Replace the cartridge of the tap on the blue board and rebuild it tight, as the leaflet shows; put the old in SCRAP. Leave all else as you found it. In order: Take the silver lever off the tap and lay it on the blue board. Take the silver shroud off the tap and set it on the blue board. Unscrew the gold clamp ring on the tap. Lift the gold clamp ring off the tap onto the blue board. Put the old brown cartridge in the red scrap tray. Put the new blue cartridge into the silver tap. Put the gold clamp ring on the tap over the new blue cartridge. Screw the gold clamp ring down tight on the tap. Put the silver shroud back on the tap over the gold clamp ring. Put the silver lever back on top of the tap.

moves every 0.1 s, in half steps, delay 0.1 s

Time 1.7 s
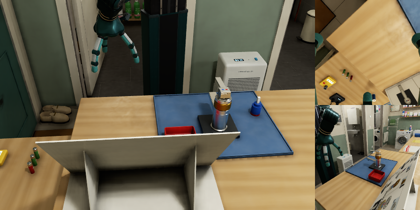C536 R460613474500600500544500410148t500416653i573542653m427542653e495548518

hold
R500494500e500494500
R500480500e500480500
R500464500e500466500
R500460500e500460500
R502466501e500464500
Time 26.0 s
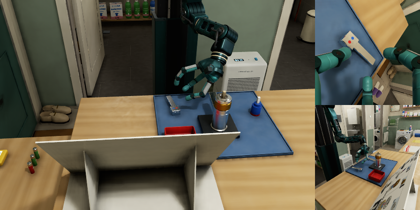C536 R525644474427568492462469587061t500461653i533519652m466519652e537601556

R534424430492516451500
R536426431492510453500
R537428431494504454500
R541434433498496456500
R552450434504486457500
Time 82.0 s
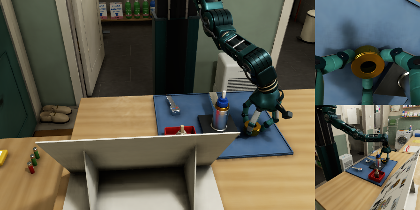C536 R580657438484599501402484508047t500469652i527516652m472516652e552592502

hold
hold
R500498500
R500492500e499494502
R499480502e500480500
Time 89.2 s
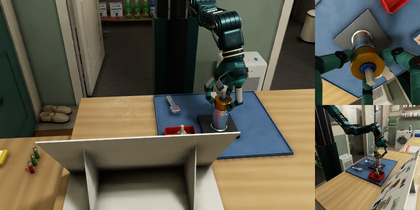C536 R552633441491599514449484585052t500466652i529517652m470517653e539578513

R504498502503390504500t500492500m495503500
R503498499501386503500t500496500
R502498501501384503500
R499498502502386501500t500501501
R499500502500386500500
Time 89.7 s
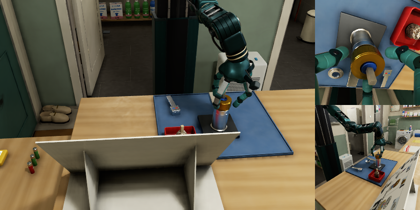C536 R552633441480598500402480502067t500458652i535520652m464521653e538571507

R497498501500386500500
R497498501500386500500
R499498502502386501500
R499500502502386501500
R498500499500386500500
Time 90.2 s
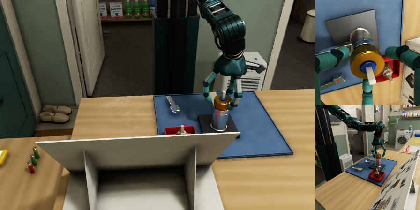C536 R552633441489598482451479416066t500458653i535520652m464521653e540563501

R498500499500386500500
R499500502502386501500
R499498502502384501500
R500498500500384500500
R500500500500386500500
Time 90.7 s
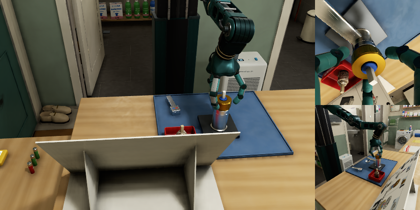C536 R552633441510598482550480416066t500458653i536520652m464521653e543560500

R499500497499386502500
R499500497499386502500
R501502498500384500500
R501502498500384500500
R501500498500386500500
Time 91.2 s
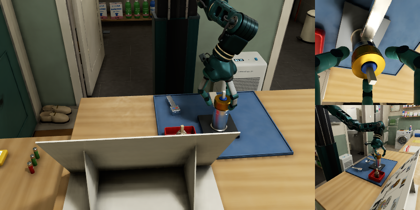C536 R552633441521598501598479503066t500458653i536521652m464521653e544568505

R503500499500386500500
R503500499498386499500
R502500501498390499500
R502500501497398501500
R501500498498416499500
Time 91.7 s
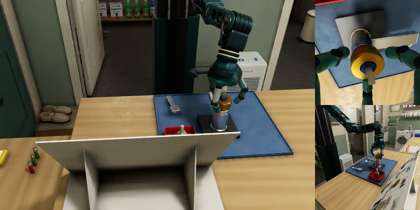C536 R552633441510598518545479587066t500458653i536521652m464521653e542575511

R500502500500436500500
R498500499500466500500
R500500500500488500500
hold
hold
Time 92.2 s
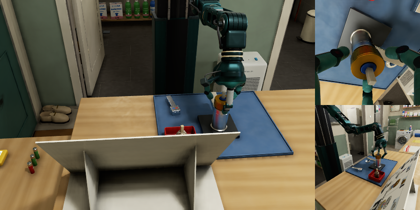C536 R552633441500598520499480598066t500458653i536521652m464521653e541576511

Rt500504500i498499500m503498500
R498498499t500509500i493496500m508496500
Rt500513500i490494501m511494500
Rt500512500i490494501m511494500
Rt500501500i496497500m501499500
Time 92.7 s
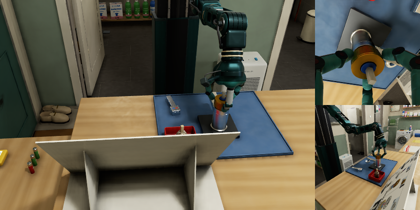C536 R552633441500598520499480598051t500467653i529517653m471517653e541576511

R499502502500504500500t500508497i492495497m509495497
R499502502500526500500t500521491i476486488m525486488
R497502501500550500500t500532485i465480478m537478477
R497500501500576500500t500535482i461478474m540477473
R498498504500596500500m540477473
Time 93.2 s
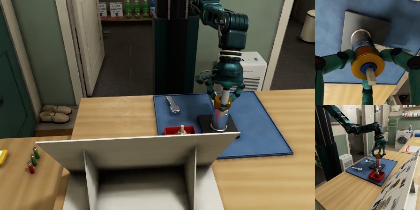C536 R552633441505598519524480595047t500469652i527516652m472516652e541576511

R498498504500608500500
R498498504502614501500
R500498504502618501500
R501498503500618500500
R501498503501616498500
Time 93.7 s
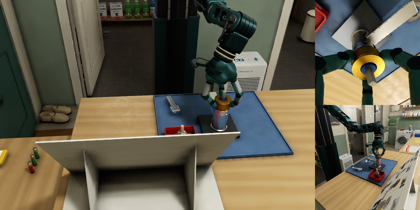C536 R551633441519598505594480528046t500469652i527516652m472516652e543572508

R501498503501616498500
R502498501500616500500
R502498501500616500500
R503498499501616498500
R503498499499618497500
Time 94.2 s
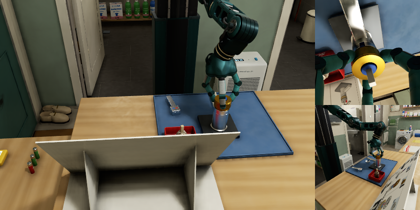C536 R552633441513598485569480430046t500470652i527516652m472516652e544563502

R503498499498618499500
R502498496499616497500
R502498496499616497500
R502498496498618499500
R500498496498618499500
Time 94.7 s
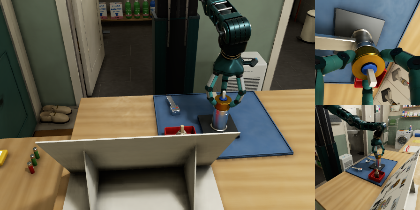C536 R552633441493598481471480406046t500470652i527516652m472516652e542560499

R500498496498618499500
R498498495496618498500
R497498496496618498500t500532484i461478474
R497498496497618501500
R496498495497618501500
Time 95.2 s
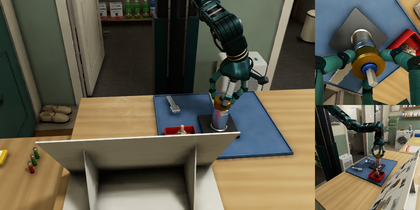C536 R552633441480598497404480482046t500470652i527516652m472516652e539568504

R495498497497618501500
R494498499497618501500
R496498500497612501500
R496498500497604501500
R497498501499584502500
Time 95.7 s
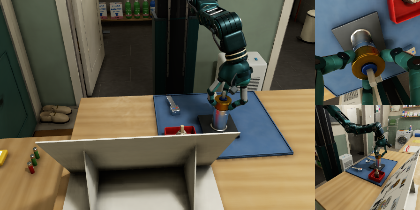C536 R552633440488598516437480575046t500470652i527516652m472516652e539574510

R497498501499562502500
R499498502499534502500i461479474m540477473
Ri461479474
Ri460479474
R499496502499500502500i460479474
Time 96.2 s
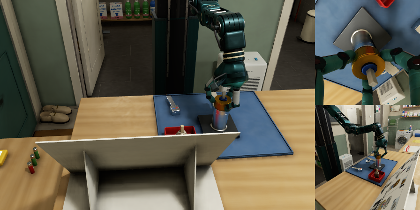C536 R552633440495598519470480593046t500470652i527516652m472516652e540576511

Ri460479474
Ri460479474
Rt500525489i468483482m532482482
R501498503t500509497i488494496m512493496
R501498503500498500500t500499500i500500501m500500501
Rt500499500i501500500m499501500
R499500502500496500500t500499500i501501500m499501500
R500500500499472502500t500499499i501501499m498501499
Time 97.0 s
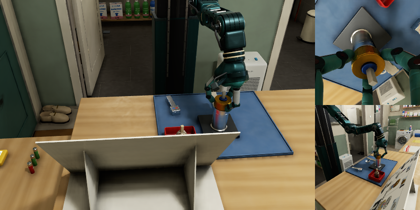C536 R552633441494598519469480593051t500467652i529517653m471517653e540576511

R502500501499442502500t500495499i504503499m495503499
R501500503500416500500t500492500i507504500m493504500
R501500503501400498500t500492500m495503500
R500498500501390498500t500496501i503502500
R500498500498386499500
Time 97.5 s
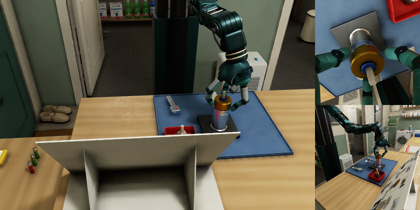C536 R552633441484598513424479561065t500459652i535520653m465520653e539574510

R501500503498386499500
R501500503500386500500t500501500
R499498502500386500500
R499498502501384498500
R499500502502384501500
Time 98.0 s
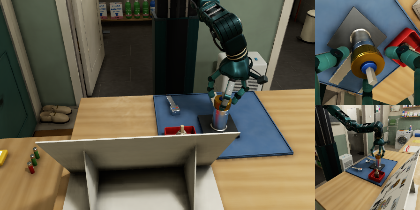C536 R552633441481598492409479463067t500458652i536521652m464521652e539568505

R497500501502386501500
R497500501502386501500
R497500501500386500500
R500498500500386500500
R500498500500384500500
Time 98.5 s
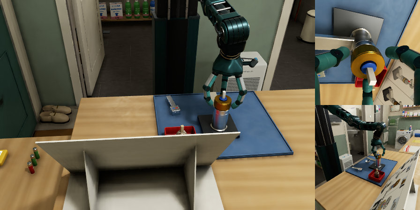C536 R552633441497598479489479403066t500459652i536521652m464521652e541560500

R498498499500384500500
R498502499502386501500
R498502499501386503500
R500500500499384502500
R500500500500384500500
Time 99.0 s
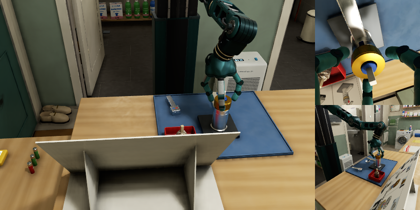C536 R552633441517598488580480443066t500459652i536521652m464521652e544562501

R501500498500386500500
R499500497500386500500
R501500498500386500500
R501500498498386499500
R503500499498386499500
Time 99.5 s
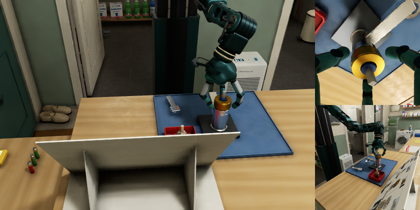C536 R552633441518598510588479543066t500459652i536521652m464521652e543571508

R502500501498390499500
R501500498498398499500
R501500498497414501500
R500500500499436502500
R500500500500464500500
